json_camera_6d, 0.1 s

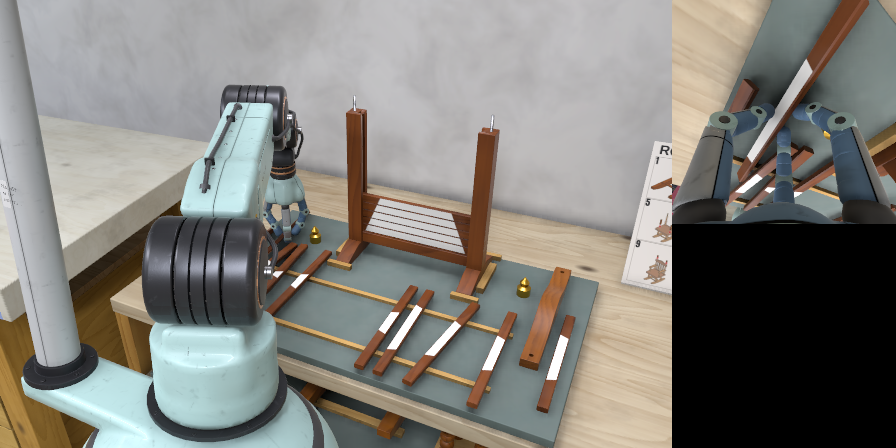R -113 19 1468, 3 87 50, 91 18 -37, 25, tips 0 -21 147, 17 10 147, -18 10 147. Base. Camera 787, -3 -86 -50
{"arm": {"position": [-0.113, 0.019, 1.468], "rotation": [0.405, -0.465, 0.787, 0.914, 0.178, -0.365], "gripper": 0.025, "thumb": [0.000, -0.021, 0.147], "index": [0.017, 0.010, 0.147], "middle": [-0.018, 0.010, 0.147]}, "base": [0.000, 0.000, 0.000]}

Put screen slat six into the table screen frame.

{"arm": {"position": [-0.117, 0.020, 1.471], "rotation": [0.404, -0.465, 0.787, 0.914, 0.177, -0.365], "gripper": 0.025, "thumb": [0.000, -0.021, 0.147], "index": [0.017, 0.010, 0.146], "middle": [-0.018, 0.010, 0.147]}, "base": [0.000, 0.000, 0.000]}
